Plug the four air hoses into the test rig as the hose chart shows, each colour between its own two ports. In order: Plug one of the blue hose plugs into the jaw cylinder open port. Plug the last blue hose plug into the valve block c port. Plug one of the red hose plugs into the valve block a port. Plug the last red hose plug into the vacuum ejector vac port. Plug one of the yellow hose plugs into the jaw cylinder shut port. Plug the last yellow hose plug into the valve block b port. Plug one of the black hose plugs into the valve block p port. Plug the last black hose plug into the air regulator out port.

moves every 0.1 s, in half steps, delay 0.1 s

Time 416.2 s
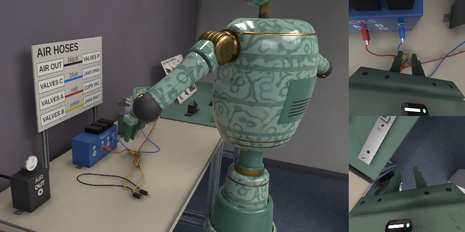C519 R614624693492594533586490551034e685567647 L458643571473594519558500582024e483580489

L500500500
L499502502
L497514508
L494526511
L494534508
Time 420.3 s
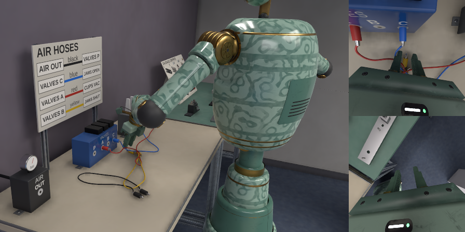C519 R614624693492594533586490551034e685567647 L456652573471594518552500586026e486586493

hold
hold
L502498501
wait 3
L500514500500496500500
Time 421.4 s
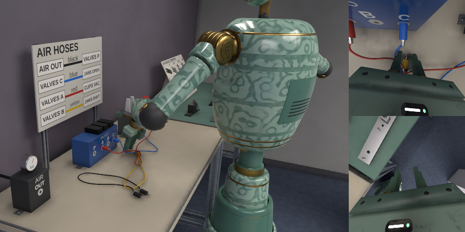C519 R614624693492594533586490551034e685567647 L456656572471594517550500587026e487588494

L520502488
L523500487
L521502489
L513502493
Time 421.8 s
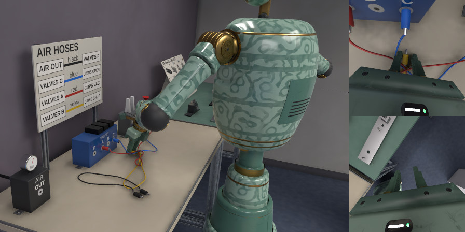C519 R614624693492594533586490551034e685567647 L461657570470594517550500587026e489588491

hold
hold
L504504495498494499495
L502504494500490497490
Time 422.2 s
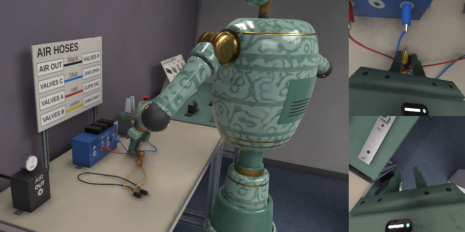C519 R614624693492594533586490551034e685567647 L461657569470594517549500587026e489588491

L501502496501492498490
L501500498500496500484
hold
L499500502
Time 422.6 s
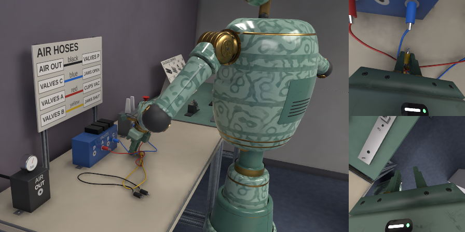C519 R614624693492594533586490551034e685567647 L462657569470594515545500589013e490589491

L489500507500502500500
L479498514500504500500
L474498520500504500500
L477500520500504500510
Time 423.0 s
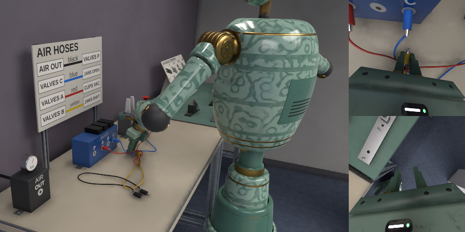C519 R614624693492594533586490551034e685567647 L458657571471594515547500588013e489589494

L487500513500504500508
hold
hold
L501498498
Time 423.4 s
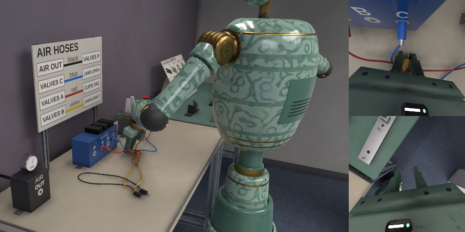C519 R614624693492594533586490551034e685567647 L456657573471594516548500587021e488590495

L506500495
L513502493
hold
L504500498
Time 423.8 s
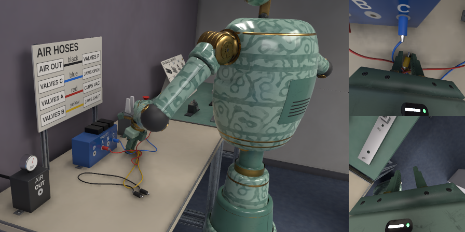C519 R614624693492594533586490551034e685567647 L458657572471594516548500587021e489590494

L501500498
hold
L501500498
L511498496500504497500
L519498492498506496500
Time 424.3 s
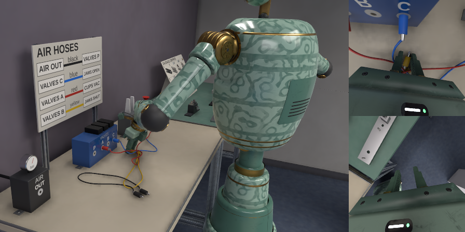C519 R614624693492594533586490551034e685567647 L459657572472595516550500587021e489589494

L521498489498504496500
L523500487496502495500
L515500491
hold
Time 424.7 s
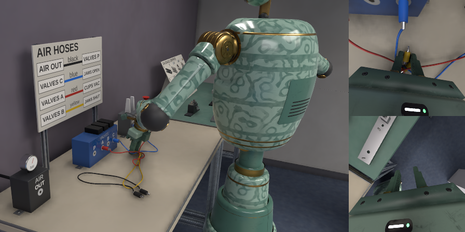C519 R614624693492594533586490551034e685567647 L463657570475596515551500586021e489588492

hold
hold
hold
L504502498501500498497
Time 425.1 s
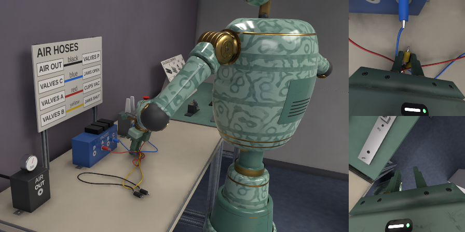C519 R614624693492594533586490551034e685567647 L463657570475596515552500586021e489588492

L506502495501498498500
L511504493500496500500
hold
hold
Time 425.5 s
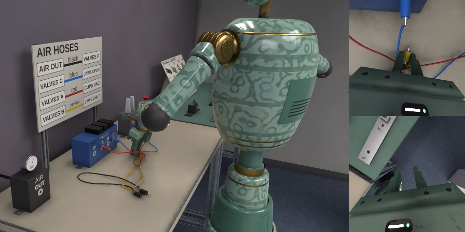C519 R614624693492594533586490551034e685567647 L464658569475596515550500586018e489588491

L504502498
L504502498501498498491
L504502498501498498491
L506502499501500498493
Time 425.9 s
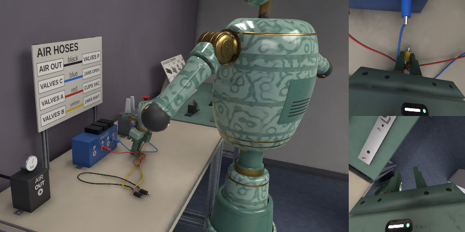C519 R614624693492594533586490551034e685567647 L464658569474595515550500587014e489588491

L503502500498500499493
L502494501498498499493
L498480503500496500500
L493464509502496501500
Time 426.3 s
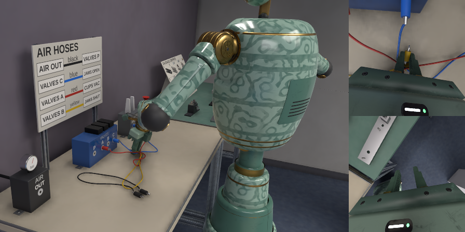C519 R614624693492594533586490551034e685567647 L464657569475596514550500587013e489588491

L491452518503494502500
L492446527502494501500
L496446535500494503500
L499452537500492503500
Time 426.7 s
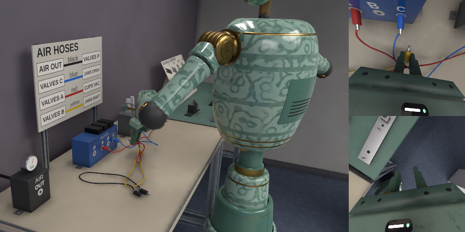C519 R614624693492594533586490551034e685567647 L463645574472595515545500589013e486588494

L501460534502494501500
L500472523502496501500
L500488510
hold
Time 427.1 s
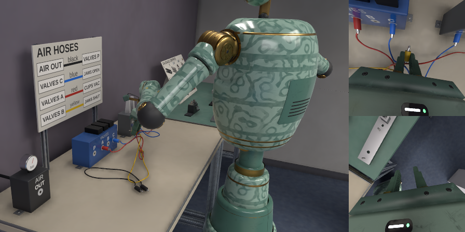C519 R614624693492594533586490551034e685567647 L463639580471595514542499591013e485590499

L501500498
hold
hold
L505482532497498498500
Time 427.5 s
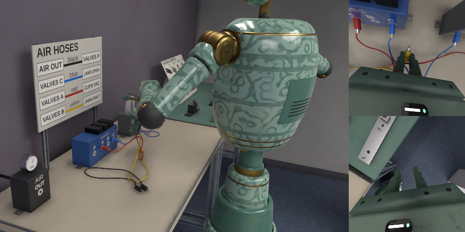C519 R614624693492594533586490551034e685567647 L463639579471595514542499591013e485590499

L512466565496496495500
L518468595496492492500
L521480613495492491500
L522494618495492491500
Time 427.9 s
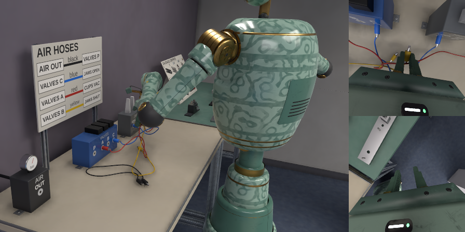C519 R614624693492594533586489551034e685567647 L466633595475596510538500592013e485594514

L521506613497492490500
L517512589499494494500
L514512564501496496500
L507506533
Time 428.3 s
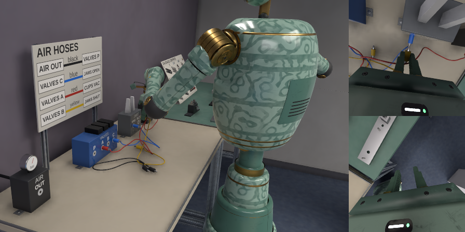C519 R614624693492594533586490551034e685567647 L470635619481598506533501594013e488595544

hold
hold
L501500498500500500500
hold
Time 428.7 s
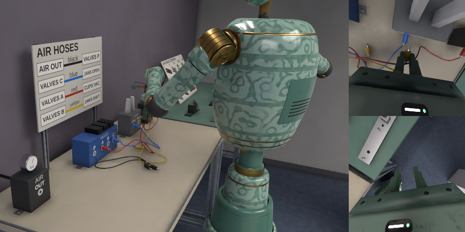C519 R614624693492594533586490551034e685567647 L470635620481598507533500594013e489595545

L500502503
L505508519
L509516537503500500500
L510530543504500501500
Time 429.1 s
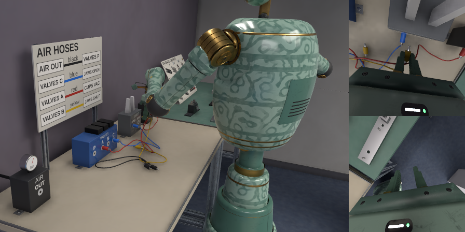C519 R614624693492594533586490551034e685567647 L471637623481598506533500594013e489595547

L507542541504500501500
L499540530504500501500
L492534519
L489522511
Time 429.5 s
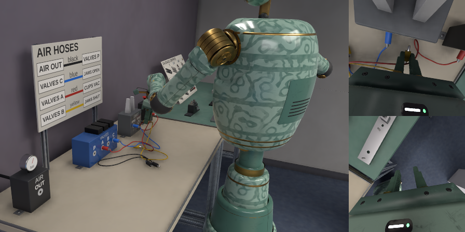C519 R614624693492594533586490551034e685567647 L471646631481598509533498595013e492595555

L488510506
L488504503
L486500505
L484500505
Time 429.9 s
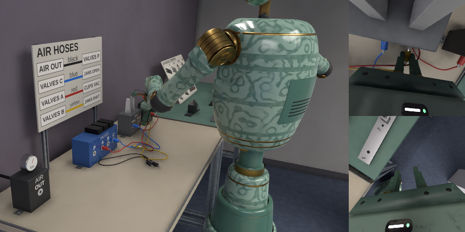C519 R614624693492594533586490551034e685567647 L468648632481598509533498594013e492593556

L484498505
L485498503
hold
L493502502
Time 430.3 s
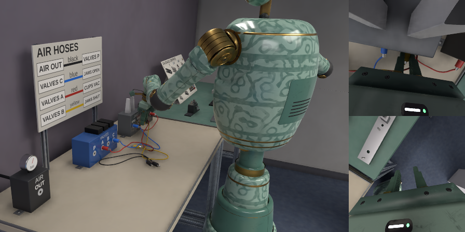C519 R614624693492594533586490551034e685567647 L466647633481598509533498595013e491592557

hold
L497502500
L490500503
L482500507
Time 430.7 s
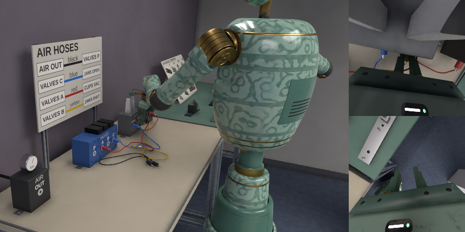C519 R614624693492594533586490551034e685567647 L466647633481598509533498594013e491592557

L477500507
L474500510
hold
hold
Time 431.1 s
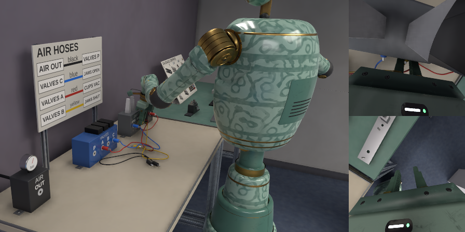C519 R614623692492594533586490551034e685567647 L464647634482598508533498595013e491591559

L492500504
L500500500
L501500498
hold
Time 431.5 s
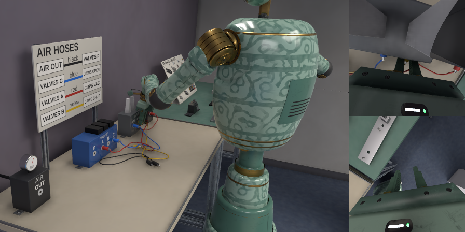C519 R614624693492594533585490551034e685567647 L464647634481598509533498595013e491592558

hold
L500500500500500500516
hold
hold
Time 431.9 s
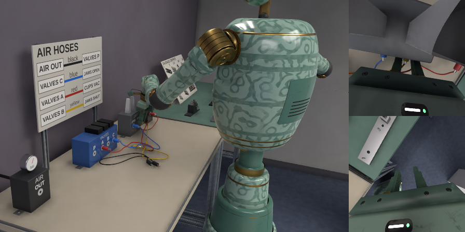C519 R614624693492594533586490551034e685567647 L464647634481598509533498594029e491592558

hold
L504482495500498503500
L506454489500496503500
L505434468499492504500
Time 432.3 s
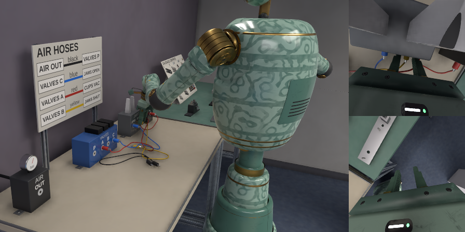C519 R614624693492594533586490551034e685567647 L465643633480597509531497595029e490592556

L501430437501490506500e483510447
L496444411501488506495e479514423
L489468393499488507500
L484490387498488506500
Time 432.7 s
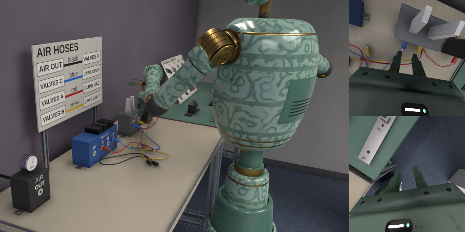C519 R614624693492594533586490551034e685567647 L465631615474596509524498597024e487595540

L483506385498486506500
L483520388498486506500
L483534398498488506500
L485544422496490505500
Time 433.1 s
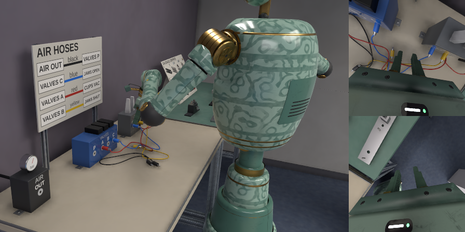C519 R614624693492594533586490551034e685567647 L461635592469595506515499599024e486596517

L487546455498494503500
L493536479499496502500
L498518493499498502500
hold
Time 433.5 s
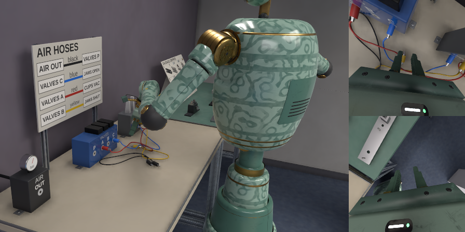C519 R614624693492594533586490551034e685567647 L459642585467594504511500599024e487596512

hold
hold
L508514509
L515530517
L515540514
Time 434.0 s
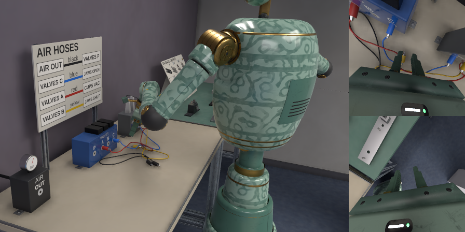C519 R614624693492594533585490551034e685567647 L460643586467594504511500599024e488596513

L512540504
L509528492
L508516483
L508508481
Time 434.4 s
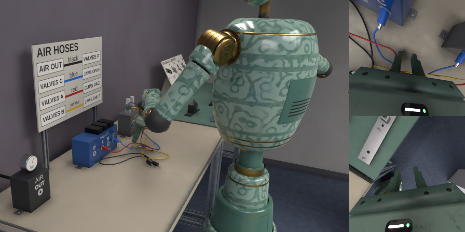C519 R614624693492594533586490551034e685567647 L462652587467594503511500599024e491598513

L509508482
L510514490
L511522496
L511522499
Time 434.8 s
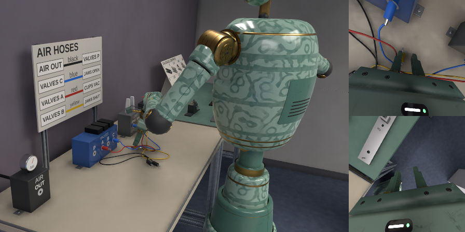C519 R614624693492594533586490551034e685567647 L464654584466594504511500599024e491598510

L514526498501500498490
L513526500501500496490
L513526503502500494490
L513528503502500494492
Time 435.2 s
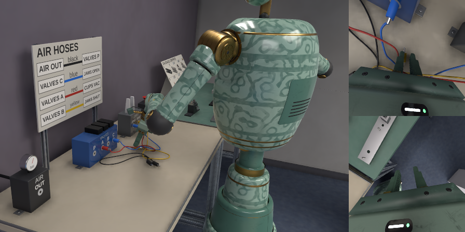C519 R614624693492594533585490551034e685567647 L464654583464593503511501599015e492599510

L513528500501500493493
hold
L514528498501500493495
hold
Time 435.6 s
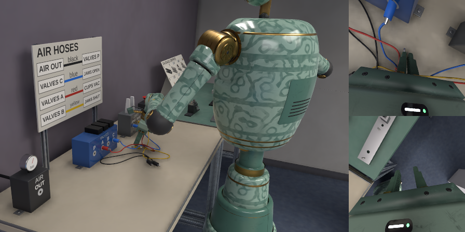C519 R614624693492594533586490551034e685567647 L464654584463593504511501599000e492599510

L515526497
L511514496
L507496498499504492500
L500472497501508493500
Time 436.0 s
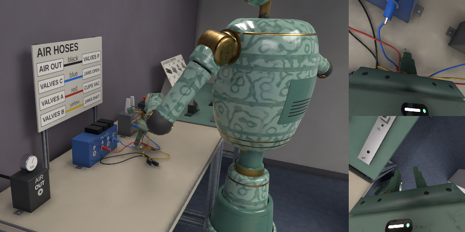C519 R614624693492594533586490551034e685567647 L464654584465593504512500599000e492599510

L493448499501508498500
L497444500501508498500e479482494
L500454500500506500500
L500474500498504499500
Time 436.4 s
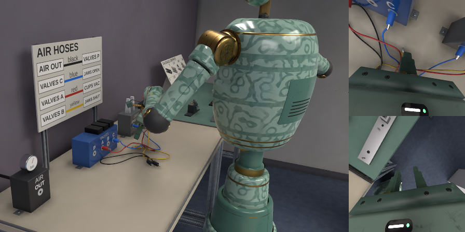C519 R614624693492594533586490551034e685567647 L464644584467594507518499598000e488595508

hold
hold
hold
L486506502501488498528
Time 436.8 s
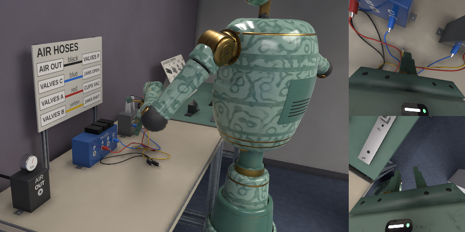C519 R614624693492594533586490551034e685567647 L464642584467594506519500598000e488595508

L470512502500478497500
L461526498500474497500
L462540491500474500500
L474548488500478500500
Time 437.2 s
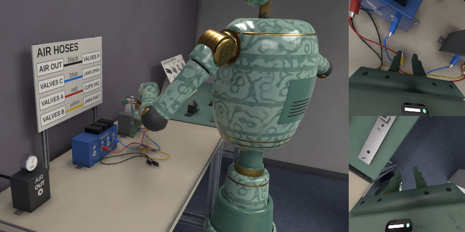C519 R614624693492594533586490551034e685567647 L458645584468595502506500600028e488596511

L491550488500484500500
L507542491
L521528493
L532514497502500501500
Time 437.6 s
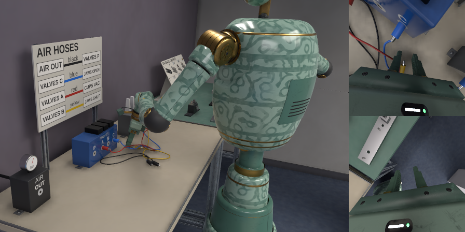C519 R614624693492594533586490551034e685567647 L456656582468595498494500600028e491599512

L534504501
L523502500
L510500500
L502500501
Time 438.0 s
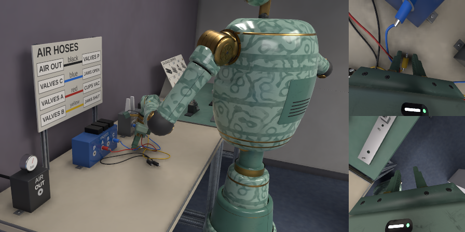C519 R614624693492594533586490551034e685567647 L462657581468595498493499600028e493600511

hold
L503500500500500500495
L513498500500502500500
L523500500498504499500
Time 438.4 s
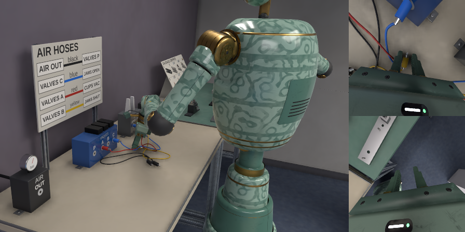C519 R614624693492594533586490551034e685567647 L462657582468595498494499600023e493600511

L527500501
L524500501
L514500501
L506500499
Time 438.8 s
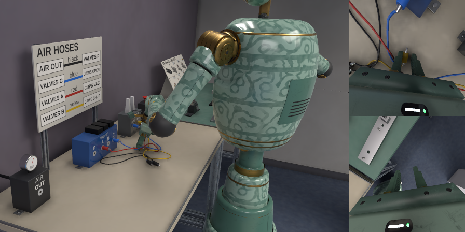C519 R614624693492594533586490551034e685567647 L467657582468595498495500600023e495601511

hold
hold
L514500498
L526502495502502501490
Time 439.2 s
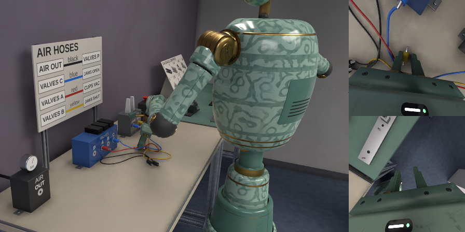C519 R614624693492594533586490551034e685567647 L468657582468595498495500600023e496602511

L521502496502502501477
hold
hold
L498498499
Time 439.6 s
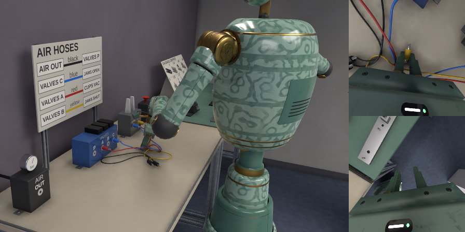C519 R614624693492594533586490551034e685567647 L471658581468595499496500600013e497602509

L488486499500506500500e484488498
L477470500500512500500
L474452500500516500500
L476440499500518500500
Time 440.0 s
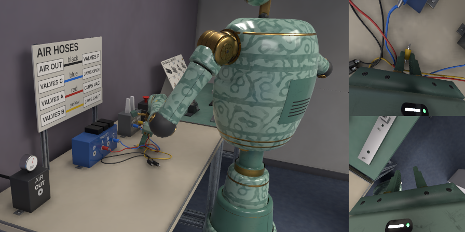C519 R614624693492594533586490551034e685567647 L468653581468595501503500600013e493599508

L480440497500518500500
L487450497500516500500
L494472498
L498490499
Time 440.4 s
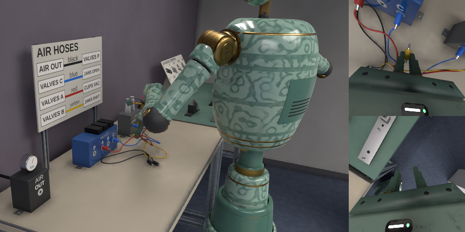C519 R614624693492594533586490551034e685567647 L465642581468595505514499599013e489595506

hold
L500500500500502500500
hold
hold
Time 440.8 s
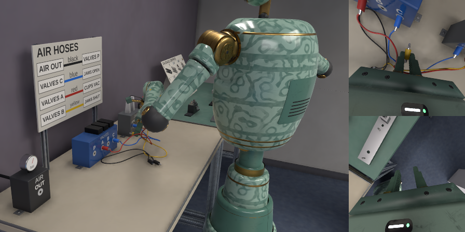C519 R614624693492594533586490551034e685567647 L465641581468595506516500599013e488595505

hold
L495478496500506500500
L486456492500512497500
L474458485500514497500
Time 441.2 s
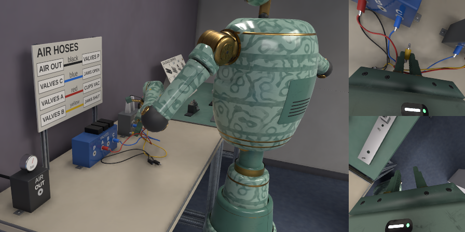C519 R614624693492594533586490551034e685567647 L464638580468595507519499598013e486592504

L463474479501516498500
L464494477501514498500
L472510481500510500500
L485512491500506500500
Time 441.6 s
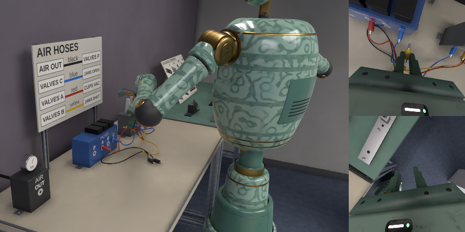C519 R614624693492594533585490551034e685567647 L457634576471595510529499596013e483587499

hold
hold
hold
hold
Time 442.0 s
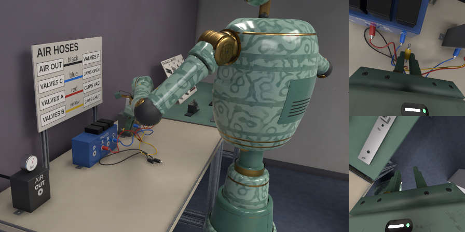C519 R614624693492594533586490551034e685567647 L455635575471595511531499595013e483586498

hold
hold
hold
hold
